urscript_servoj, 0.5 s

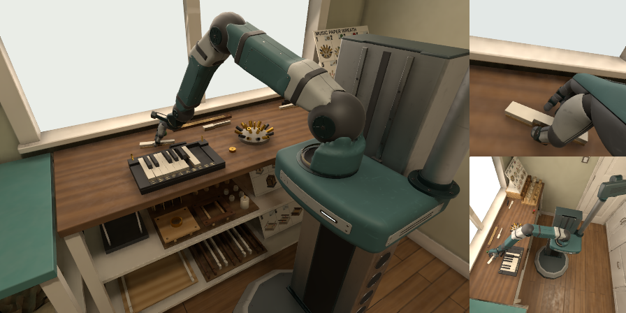R joints 74 60 86 -13 46, 291 -666 22, 50 -17 -85, -32 -95 0, 20, tips 15 22 124, 15 71 125, 6 43 74. Torso joints 648. Base. Camera 514 351 574, -43 -73 -54, -86 51 0
servoj([1.2861, 1.0540, 1.4993, -0.2343, 0.8049])
rq_move(202)
set_thumb([0.015, 0.022, 0.124])
set_index([0.015, 0.071, 0.125])
set_middle([0.006, 0.043, 0.074])
set_torso([0.648])
set_base([0.000, 0.000, 0.0000])

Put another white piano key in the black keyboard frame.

servoj([1.2877, 1.0676, 1.4931, -0.2435, 0.8044])
rq_move(235)
set_thumb([0.015, 0.033, 0.124])
set_index([0.015, 0.060, 0.125])
set_middle([0.007, 0.043, 0.073])
set_base([0.000, 0.000, -0.0002])
